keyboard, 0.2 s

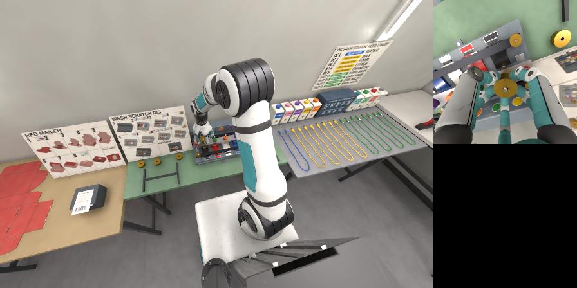R -77 705 539, 0 100 0, -46 1 89, 37, tips 0 -26 146, 26 -8 146, 16 22 146, -15 21 146, -24 -8 146. Base. Head -14 54. Camera 837, 0 81 58, 100 0 0

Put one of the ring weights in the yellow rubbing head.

> f1 s1 x15
